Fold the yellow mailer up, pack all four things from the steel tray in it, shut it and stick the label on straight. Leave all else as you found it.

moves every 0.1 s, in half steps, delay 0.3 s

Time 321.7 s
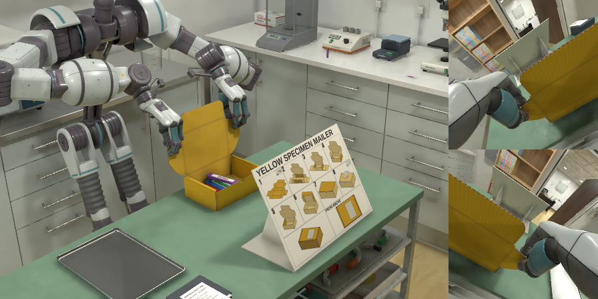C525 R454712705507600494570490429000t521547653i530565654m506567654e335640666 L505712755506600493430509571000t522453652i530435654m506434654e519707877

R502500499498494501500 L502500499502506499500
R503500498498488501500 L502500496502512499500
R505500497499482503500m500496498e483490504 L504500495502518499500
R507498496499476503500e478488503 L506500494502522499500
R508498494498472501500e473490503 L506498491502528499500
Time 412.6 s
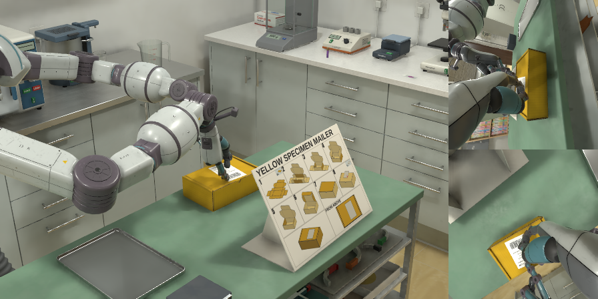C525 R497720710532551580481586452000t544596617i539636650m507550581e417684593 L493733745567574498502501600000t544404617i540364650m507450580e362679822

R509512506
R513512508 Li503503501
R514512510
R515512512
R512512511
R512512511 L504508502
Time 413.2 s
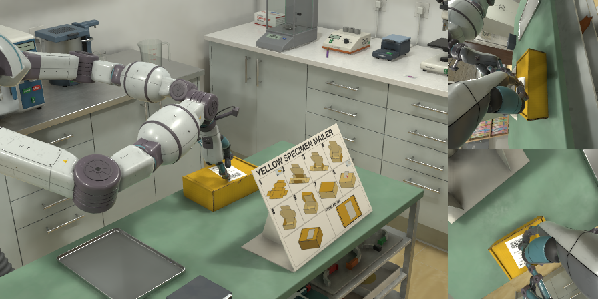C525 R498720711532551580481586452000t544596617i541636650m507550581e417684594 L493733745567574498502501600000t544404617i540365650m507450580e362678822

R511512509
Li502502500
hold
Ri501505498
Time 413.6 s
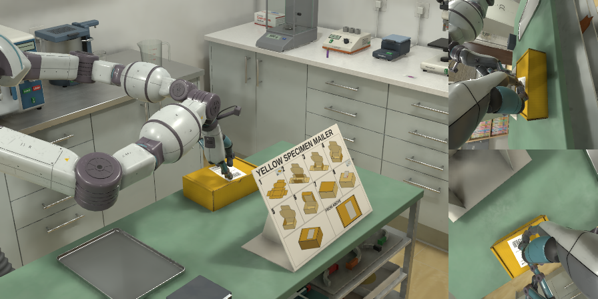C525 R499720713532551580482586452000t544596617i541636650m507550581e418683596 L493733745567574498502501600000t544404617i540364650m507450580e362679822

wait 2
R504514502 L504510502
Ri501504498 L504512502i502503501
R504516502i500504497 L504514502
R504518502 L503516501
Ri500505498 Li502503502
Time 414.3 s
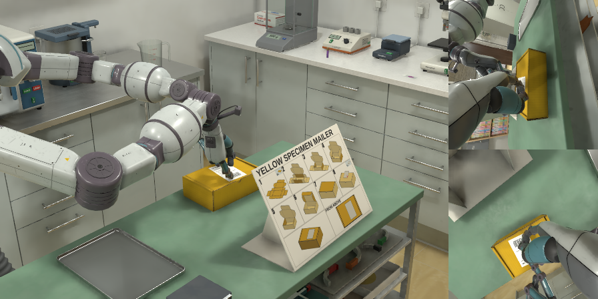C525 R499720713533551580482586452000t544596617i541636650m507550581e418683596 L493733745567574498502501600000t544404617i540364649m507450580e362679822

Ri500507498 L500514500
Ri500507498 L499514498
L498512497i504502500
Ri500507498 L495512496i505501500
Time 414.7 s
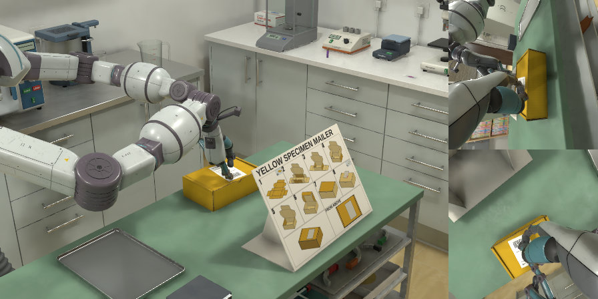C525 R499720712533551580482586452000t544596617i541634649m507550581e418684596 L493733745567574497502502600000t544404617i538365650m507450580e361679822

R503514505 L495512496i506500500
L493512497i507499499
Li507498499
Ri500508497 Li508498499
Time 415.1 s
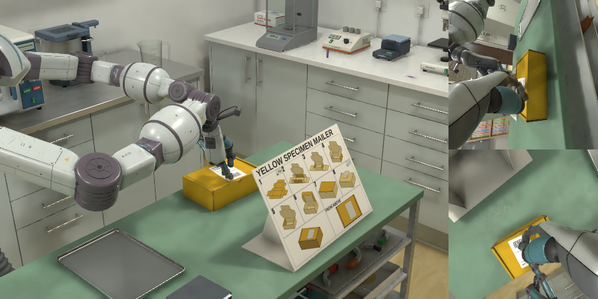C525 R500720712533551579482586452000t544596617i540634650m507550581e418683596 L492733744567574497501502600000t544404617i537367651m507450580e361679823

hold
Ri500509497 Li508499499
L500514500i508499499
Ri500509496
Ri500510496 L498512501501498502500
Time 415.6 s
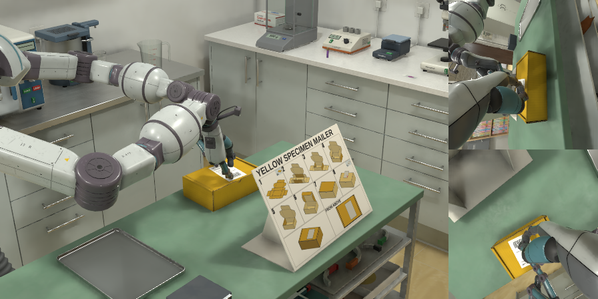C525 R499720712533551579483586452000t544596617i540634651m507550581e418683596 L491733744567574498501502600000t544404617i539364650m507450580e360678823

L497512502496490501500i508499499e492490506
Ri500510496 L492514503488482501500
L486516504482478502500
Ri500511495 L482520502477474501500
Ri500511495 L482522502477472501500i503501500
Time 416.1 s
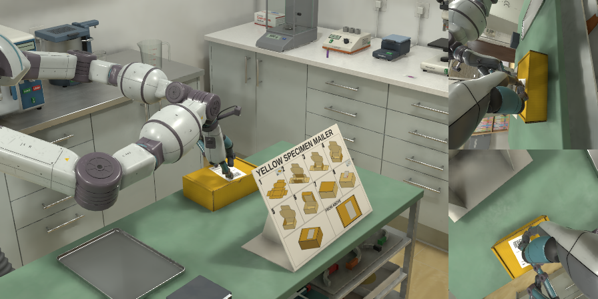C525 R500720712533551580483586452000t544596617i540635650m507550581e418683596 L491734744567574498494508599000t544404617i543363649m507450580e358677824

L484524501478472500500i503501500
L487524499480476499500i499501501
Ri500511495 L492522498486484500500i498502501
L497518499494492499500i497502501
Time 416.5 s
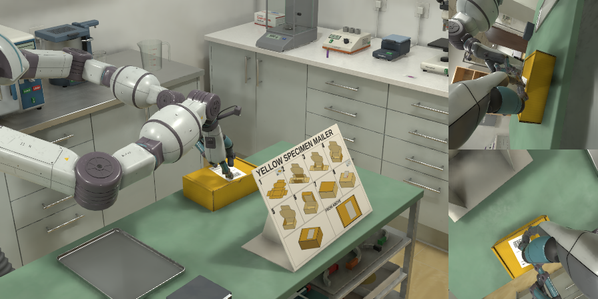C525 R500720712533551580483586452000t544596617i540635650m507550581e417683596 L487737745566575499475524594000t544404617i546363649m507450580e352676827

L501514502
L503516501i499503501
L503516501501500502500i499503501
L503514501i499504501
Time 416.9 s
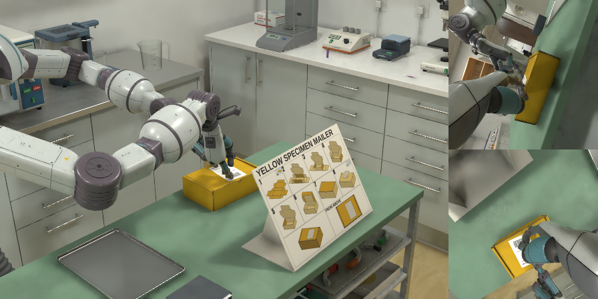C525 R500720712533551580483586452000t544596617i540636650m507550581e417683596 L485740744567574498468531590000t544404617i543362649m507450580e350677828

Ri500511495 L501512502
L497510499i500504502
L494510499i501504502
L492510498i502504502
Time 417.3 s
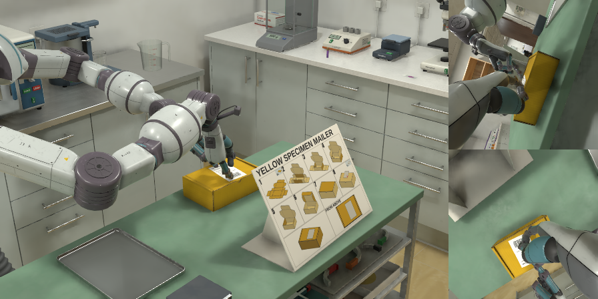C525 R500720712533551580483586452000t544596617i540636650m507550581e417683596 L485740744567574497468532589000t544404617i539363649m507450580e350677828

Ri501512495 L492508498
L493508497i504504502
Li505505502
hold
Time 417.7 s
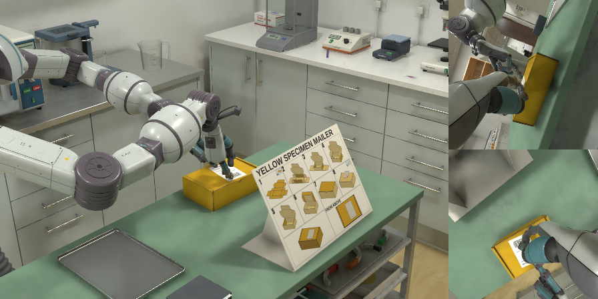C525 R500720712533551580483586452000t544596617i540635650m507550581e417683596 L483740743567574498468532589000t544404617i537363649m507450580e349677828

L498510501i506503501
hold
Li506503501
R503516505 Li506505501
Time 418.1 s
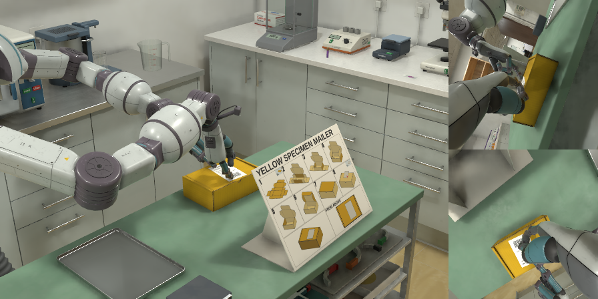C525 R500720713533551580483586452000t544596617i540636650m507550581e417683596 L482740743567574498467532589000t544404617i538363650m507450580e348677828

R509516511
R515518519 Li506504500
R518518527i501511495 Li505505501
R520520530
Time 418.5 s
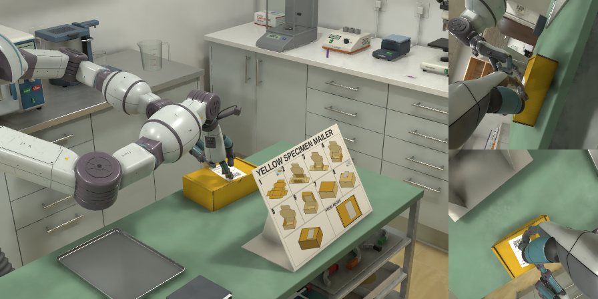C525 R500720713533551580483586452000t544596617i540637649m507550581e418683597 L482740743567574498467532589000t544404617i540363649m507450580e348677828

R520522530i502507497
R521524527i502505497 L503512501
R519522528i503505498
R519522528i503504498
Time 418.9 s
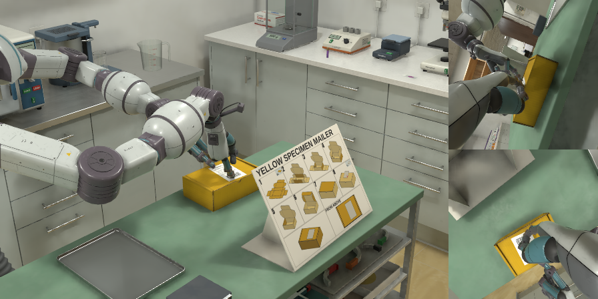C525 R502719716532552579482585451000t544596617i539640648m507550581e419681602 L482740743567574498468532589000t544404617i541363649m507450580e348677828

R513520527 Li504505502
R507520524i502504498
R503520522
R501518523e498512501
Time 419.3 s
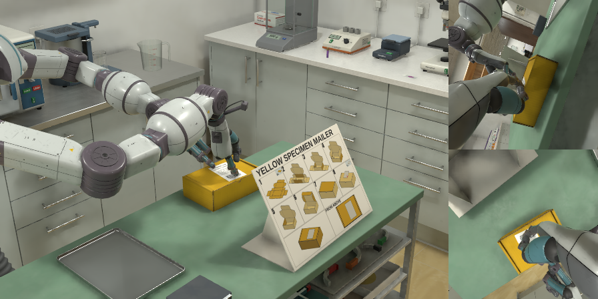C525 R505720720532553579482585451000t544596617i541638649m507550581e420680607 L482740743568574498468532589000t544404617i541363649m507450580e348677828

R498518526i499504498
R492518527 Li503505502
R487516528i497504499
R486514526
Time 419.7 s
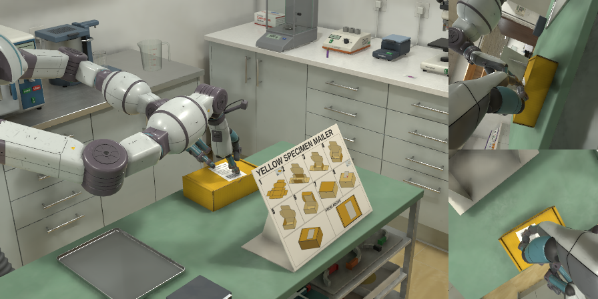C525 R505720723533552579482585451000t544596617i543637649m507550581e420680609 L482740743568574497468533589000t544404617i541364650m507450580e348677828

R486514519i496506499
R486514512i496506498 Li503505501
R486514507i495507497
R484514506
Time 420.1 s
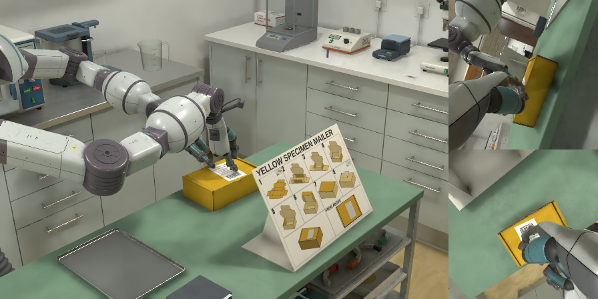C525 R502720727533551579483586452000t544596617i543635650m507550581e420681610 L482740743568574497468533589000t544404617i541364650m507450580e348677828

R484512501i495509496 L502512503
R482512495i496510496
R482512491
R482512488i498511496 Li503505502
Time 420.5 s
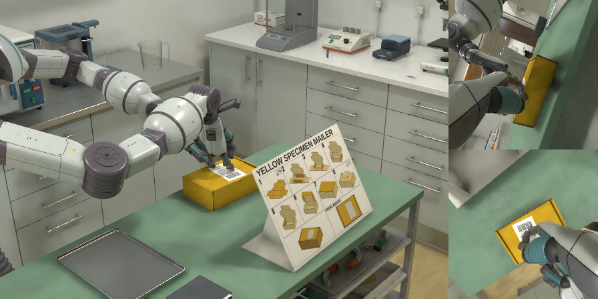C525 R499720727533550580484587453000t544596617i540633651m507550581e419682608 L482740743567574497468533589000t544404617i541364649m507450580e348677828

R482512488e490526485
R482512488i499512495e486536490 Li502505502
R481514486i500512495e483544492
R484514487e483540492
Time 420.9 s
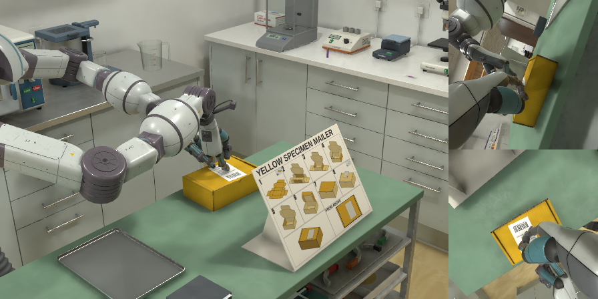C525 R496720725533549581484587453000t544596617i538634651m507550581e418684604 L482740743567574497468533589000t544404617i541364650m507450580e348677828

R489514491i501513494e487528494
R497514495i501514494e493516497
hold
Ri501515494
